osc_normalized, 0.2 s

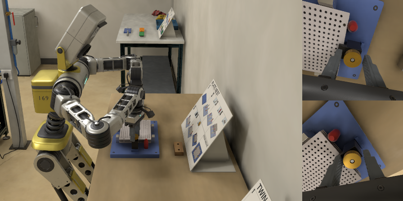R 353 -205 88, 0 0 -100, -38 -92 0, 41. L 352 40 90, 0 0 -100, 0 100 0, 41. Base. Camera 393 -1592 869, 2 92 -40, 100 -2 1

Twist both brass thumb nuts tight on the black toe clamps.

[0.000, 0.000, 0.000, -0.001, 0.001, 0.615, 0.25, 0.000, 0.000, 0.000, 0.001, 0.000, 0.617, 0.25, 0.000, 0.000, 0.000]
